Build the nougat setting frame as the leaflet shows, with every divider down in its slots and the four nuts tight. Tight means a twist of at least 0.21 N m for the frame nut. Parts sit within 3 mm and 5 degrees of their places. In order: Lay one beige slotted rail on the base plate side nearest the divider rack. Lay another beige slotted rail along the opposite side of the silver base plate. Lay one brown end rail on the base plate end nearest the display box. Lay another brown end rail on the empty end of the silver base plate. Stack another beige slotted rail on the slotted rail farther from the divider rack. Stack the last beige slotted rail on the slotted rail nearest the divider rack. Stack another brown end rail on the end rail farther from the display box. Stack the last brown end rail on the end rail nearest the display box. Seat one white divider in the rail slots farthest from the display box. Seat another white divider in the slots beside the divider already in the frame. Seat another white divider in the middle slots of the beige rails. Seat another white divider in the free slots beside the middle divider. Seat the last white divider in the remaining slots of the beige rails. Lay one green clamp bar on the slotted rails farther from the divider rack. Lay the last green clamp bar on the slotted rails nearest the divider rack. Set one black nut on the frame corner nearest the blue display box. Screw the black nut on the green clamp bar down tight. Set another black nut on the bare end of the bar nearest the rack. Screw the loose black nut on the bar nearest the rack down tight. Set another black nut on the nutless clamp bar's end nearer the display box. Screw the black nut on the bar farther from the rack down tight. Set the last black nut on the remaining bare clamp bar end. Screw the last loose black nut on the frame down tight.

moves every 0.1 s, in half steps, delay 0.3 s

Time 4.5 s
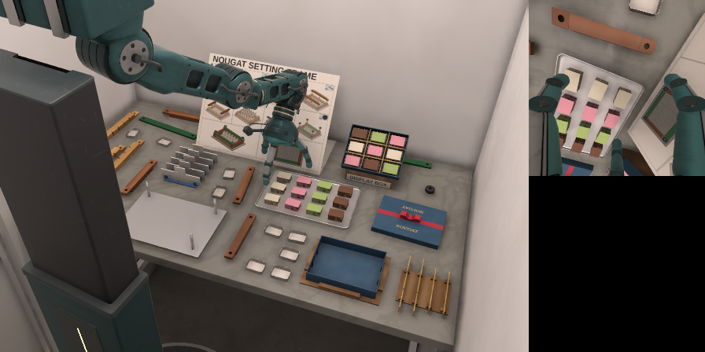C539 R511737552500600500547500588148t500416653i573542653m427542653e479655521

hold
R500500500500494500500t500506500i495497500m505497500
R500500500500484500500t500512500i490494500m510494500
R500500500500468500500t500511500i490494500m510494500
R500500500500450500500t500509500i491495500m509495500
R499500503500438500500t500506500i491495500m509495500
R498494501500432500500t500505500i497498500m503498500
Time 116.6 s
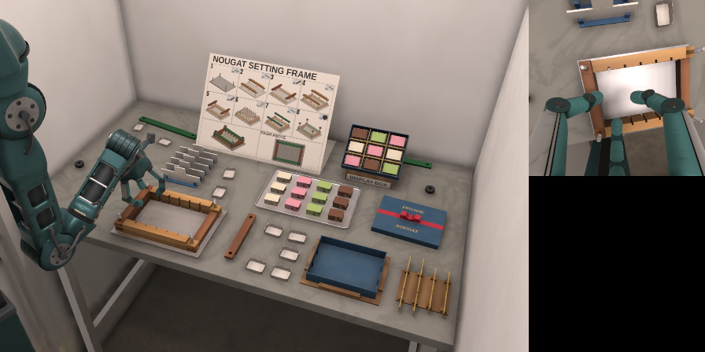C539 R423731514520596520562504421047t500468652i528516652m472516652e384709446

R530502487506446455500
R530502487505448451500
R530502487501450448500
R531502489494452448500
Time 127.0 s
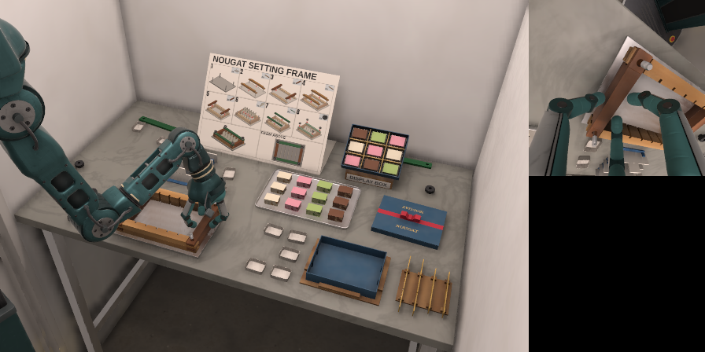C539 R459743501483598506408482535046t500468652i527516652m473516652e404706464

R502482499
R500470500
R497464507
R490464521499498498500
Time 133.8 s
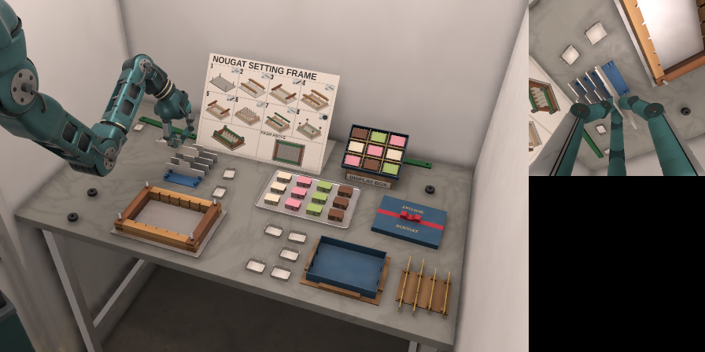C539 R438717555500600500401500484001t500492652i510506653m493504652e401682493

hold
hold
B500500495
B500500483
B500500467
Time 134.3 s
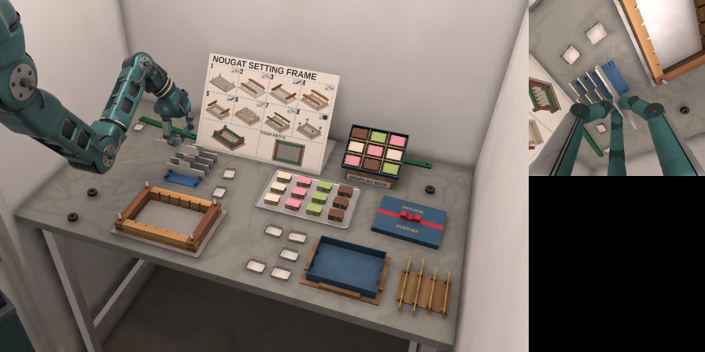C539 R438717555500600500401500484001t500492652i510506653m493504652e401682493

R503500498 B500500453
B500500441
R503500497 B500500433
B500500429
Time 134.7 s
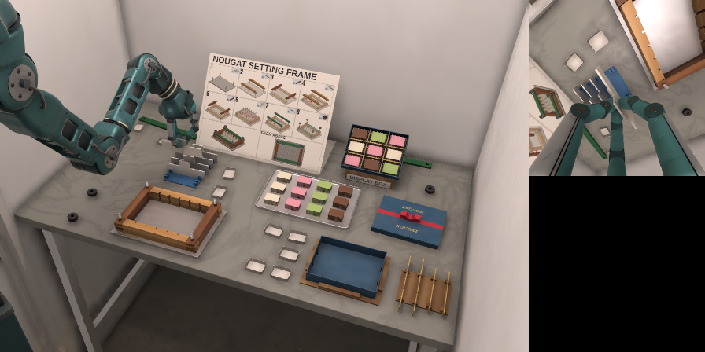C539 R445717550500600500400500490001t500492652i510506653m493504652e406682490

B500500428
B500500430
B500500436
B500500446
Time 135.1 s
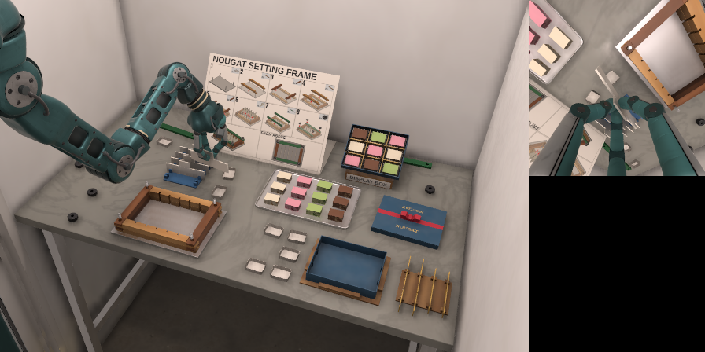C539 R468717533500600500401500511001t500492652i510506653m493504652e417682482

B500500459
B500500473
B500500488
R498498504 B506500496
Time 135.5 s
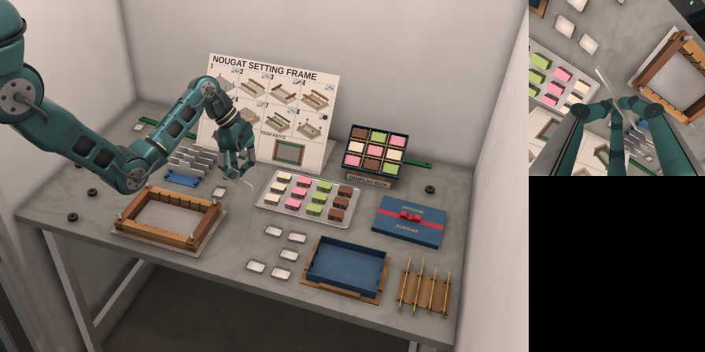C539 R484717514500600500404500528001t500492652i510506653m493504652e424682474

B517500495
B530500489
B541499484
B551499480
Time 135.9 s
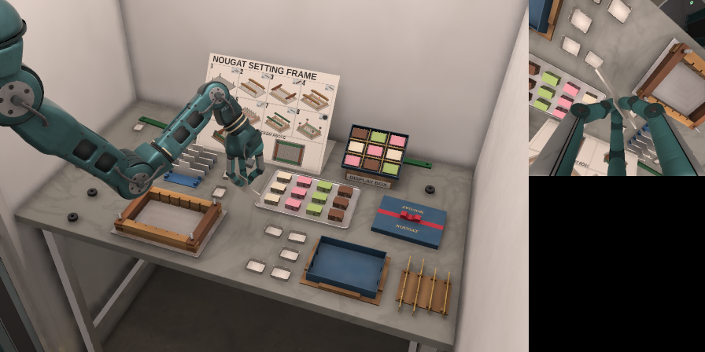C539 R488716510501600500405501532001t500492652i510506653m493504652e428682474

B559499478
R503502499 B563499476
B564498474
B563498475
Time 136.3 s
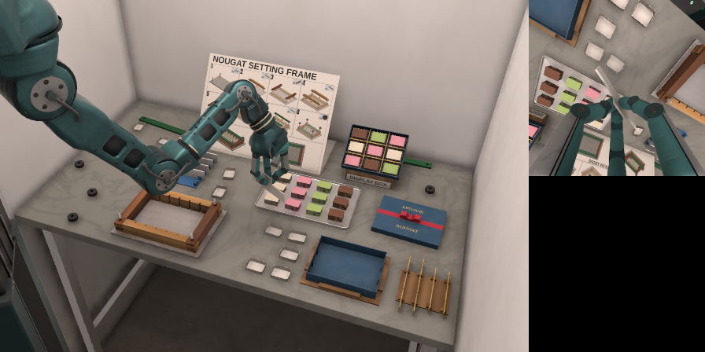C539 R510716511501600500407500537001t500492652i510506653m493504652e450682477

B558499479
B551499482
R496498500 B542499484
B531499488
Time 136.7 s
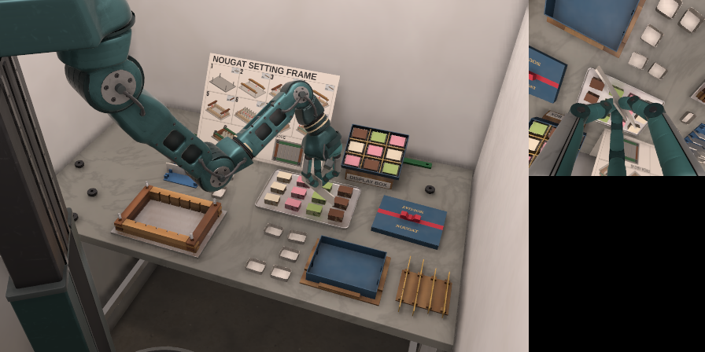C539 R542717508500600500410500544001t500492652i510506653m493504652e479682479

B518500494
hold
hold
hold
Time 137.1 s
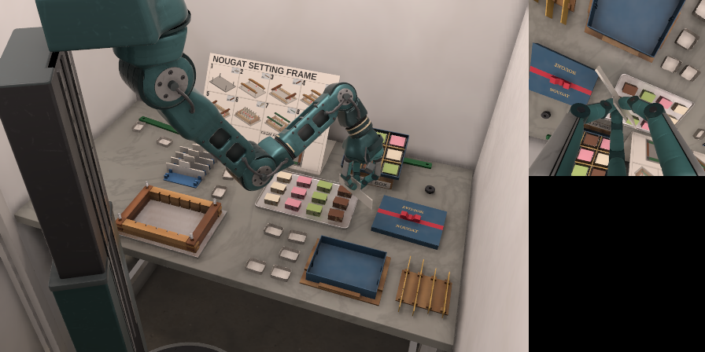C539 R561717506500600500412500548001t500492652i510506653m493504652e494682480

hold
hold
hold
hold
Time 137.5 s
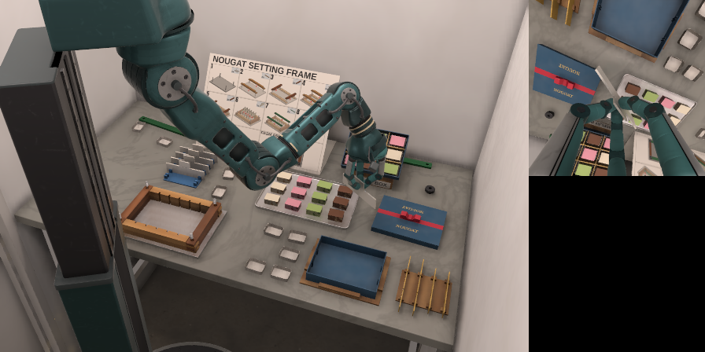C539 R560716506501600500412500548001t500492652i510506653m493504652e494682480

hold
hold
hold
R485500501
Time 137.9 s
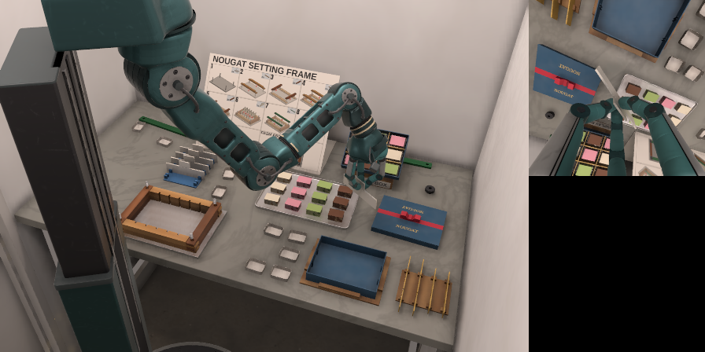C539 R561717506500600500412500548001t500492652i510506653m493504652e494682480

R466502501500498500500
R438502503500490500500
R414500505500480500500
R397500506498464499500
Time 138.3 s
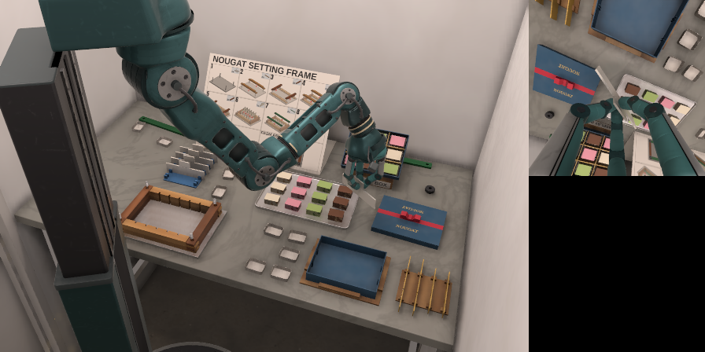C539 R559717506500600500412500548001t500492652i510506653m493504652e491684479

R389500504498452499500
R389502505497446501500
R388502507497442501500
R388502507499440502500
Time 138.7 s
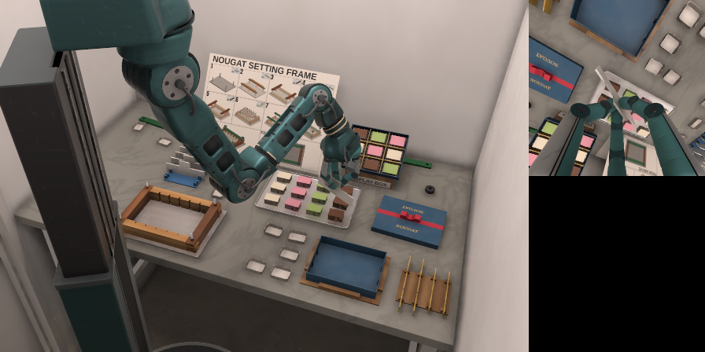C539 R540717507501600499404502529001t500492652i510506653m493504652e476691473

R388500507499440502500
R391498506497440501500
R392498509497440501500
R391498510497442503500
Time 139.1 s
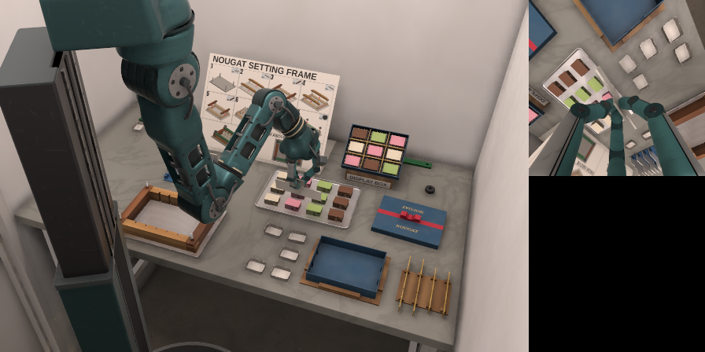C539 R515717509502600499401502487001t500492652i510506653m493504652e461695461

R391498512497442503500
R389500512499440504500
R387500511499440504500
R387500509497442503500
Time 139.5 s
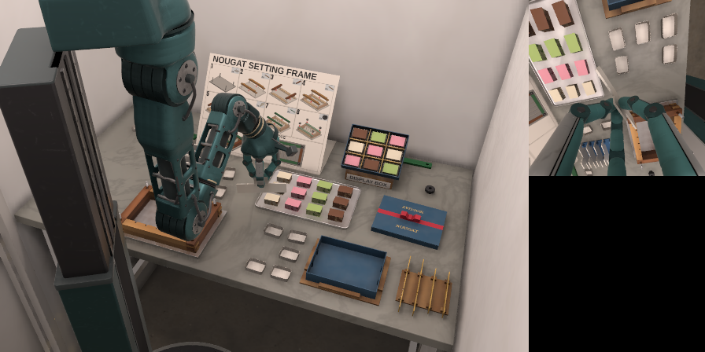C539 R492716510503600497416501446001t500492652i510506653m493504652e454696450

R390500508497442503500
R388500507496440505500
R387502509496440505500
R389500510496442505500
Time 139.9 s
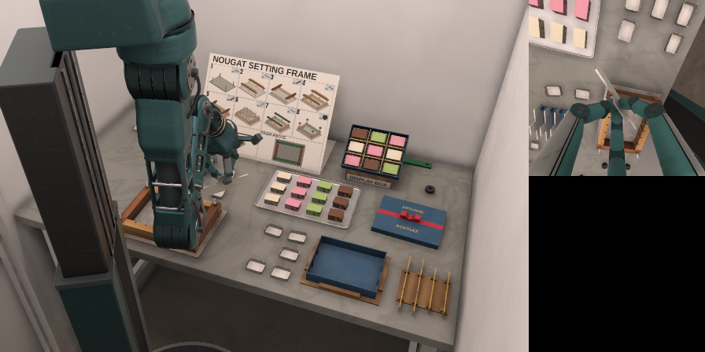C539 R468716512504600497447499415001t500492652i510506653m493504652e456695444

R396500510496446505500
R411504509497456503500
R430508507499468504500
R442512504499478504500
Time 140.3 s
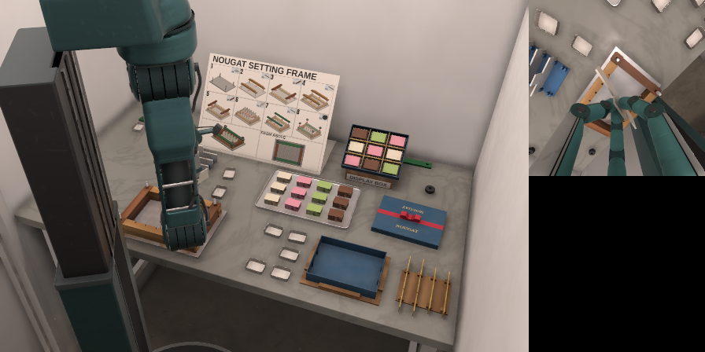C539 R445716513504600496488496401001t500492652i510506653m493504652e457696448

R446516503499484504500
R450524505499488502500
R454532504499492502500
R463540503499496502500
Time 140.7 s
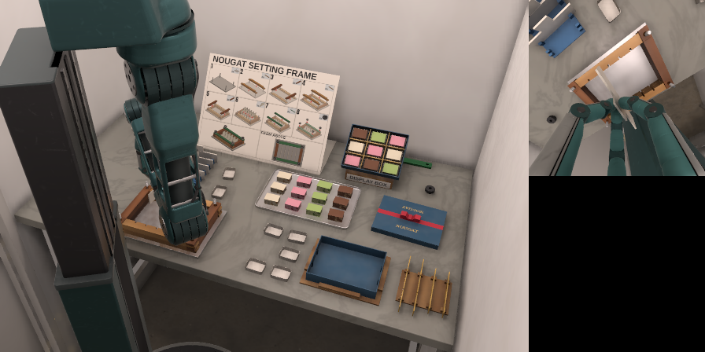C539 R430718514504600495511495401001t500492652i510506653m493504652e456696452

R475546500
R487544500
R496534501
R498520499
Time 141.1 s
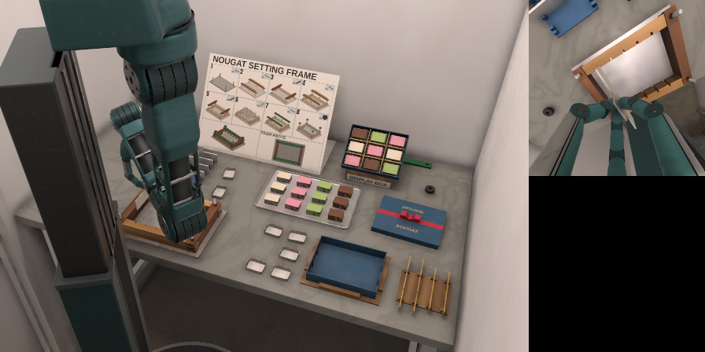C539 R421726515504600495516494401001t500492652i510506653m493504652e456696452

hold
hold
hold
R501500503501500498500
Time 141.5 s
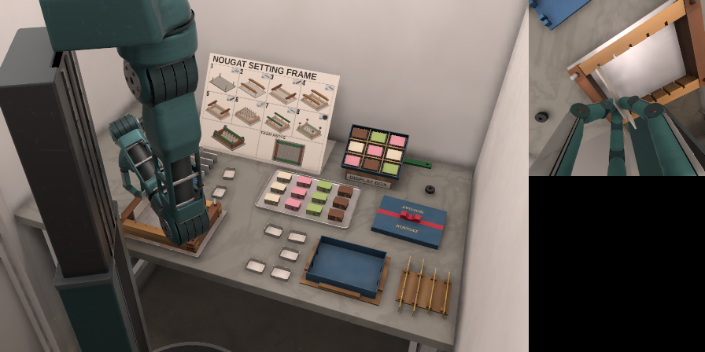C539 R420732515504600495516494401001t500493652i510506653m493504652e457696451

R501504503
R499506502499500497500
R499508502
R497508501
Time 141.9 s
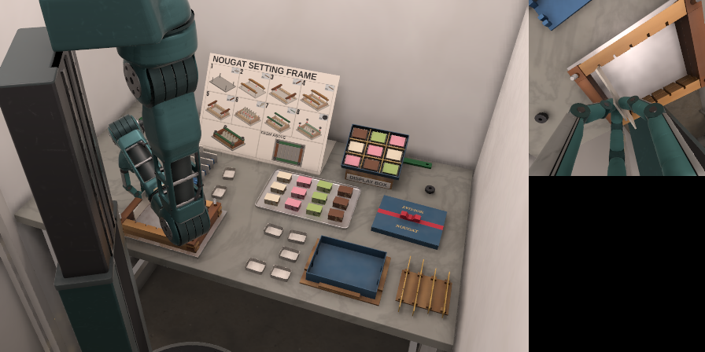C539 R420732515504600495516495401001t500493652i510506653m493504652e457696451

R500510500
R501512498
R501512498
R500508500
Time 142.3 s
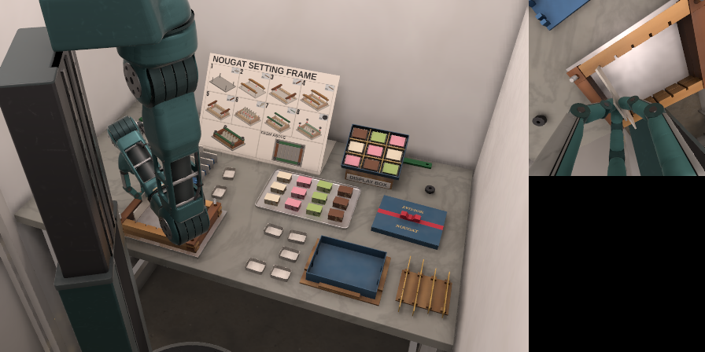C539 R420734516505600495516494401001t500493652i510506653m493504652e457696451

hold
hold
hold
R500510500
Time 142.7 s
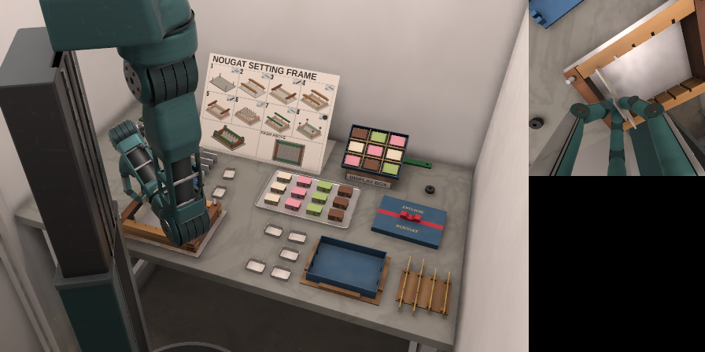C539 R420736516505600495516494401001t500493652i510506653m493504652e458696451

R498520499
R499524497
R499522497497500501500
R500518500
R500512500500500500500
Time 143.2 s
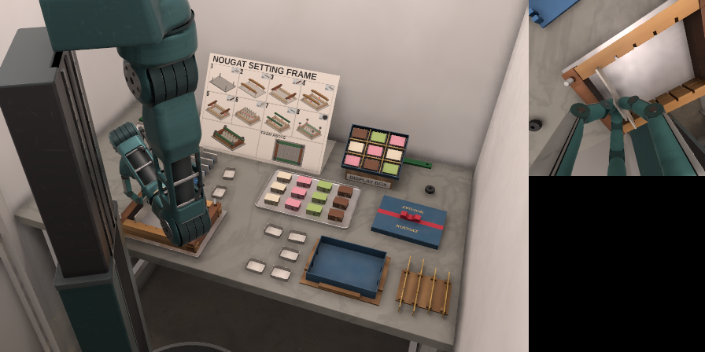C539 R419739515505600494516494401001t500493652i510506653m493504652e458696450

hold
hold
hold
Rt500505498i491495495m506497496
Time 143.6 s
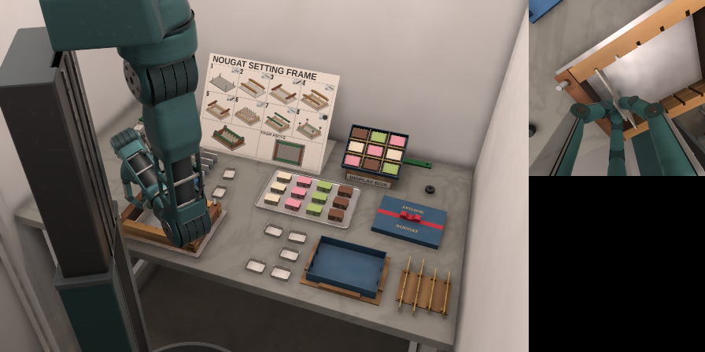C539 R419742515505600494516493401001t500493652i510506653m493504652e458696450

Rt500498499i497498497m500500498
Rt500491500i504502499m493504500
Rt500489501i506503500m491505501
Rt500490501i506504500m490506501
Rt500496501i504502500m495503501
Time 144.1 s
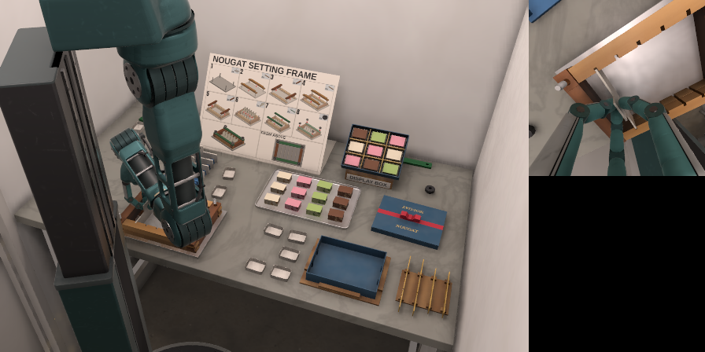C539 R419742515505600494516493401005t500490651i511506652m492505651e458696450

hold
hold
R500492500
R500478500
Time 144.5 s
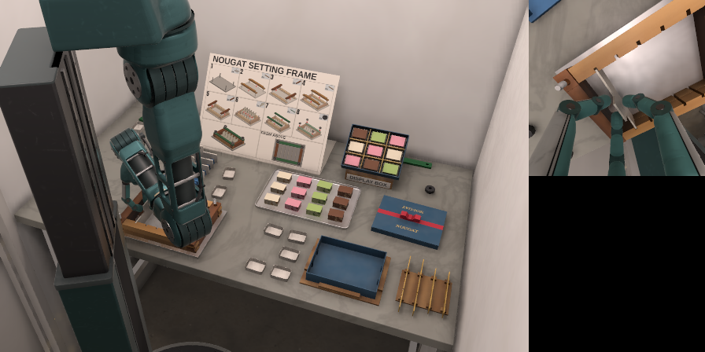C539 R419742515505600494516493401022t500481653i516509652m483510653e458696450

R501468503
R504464508
R508466521500508500500
R515470539503524499500
R523480552503542499500
